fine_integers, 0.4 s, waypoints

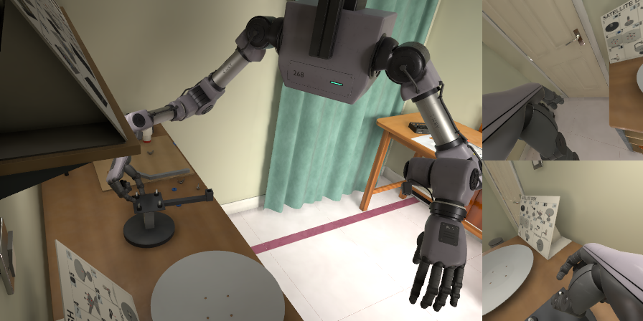R 493 -362 173, -11 66 -74, 99 -1 -16, 13, tips 15 27 124, 22 67 125, 5 43 74, -11 40 66, -27 38 59. L 461 420 306, 0 0 -100, -98 -20 0, 96, tips 15 12 123, 26 -105 124, 5 -106 125, -16 -106 122, -40 -102 103. Base. Camera 1124 346 857, -75 -42 -50, -53 84 9
49310,-36209,17334,-18098,-16938,-5258,1289,1519,2695,12431,2223,6668,12517,500,4300,7420,-1131,4004,6561,-2707,3768,5907,46071,41974,30566,-24294,19882,53,9600,1504,1200,12308,2592,-10543,12444,500,-10620,12530,-1612,-10637,12167,-3973,-10203,10318,0,0,0

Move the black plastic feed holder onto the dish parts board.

49307,-36204,18338,-18012,-16909,-5309,1324,1529,2497,12480,2222,6878,12623,500,4302,7579,-1137,4003,6571,-2712,3766,5916,46063,41978,30566,-24292,19878,62,9600,1501,1197,12309,2592,-10542,12444,500,-10619,12530,-1612,-10636,12167,-3972,-10202,10318,-47,-53,0
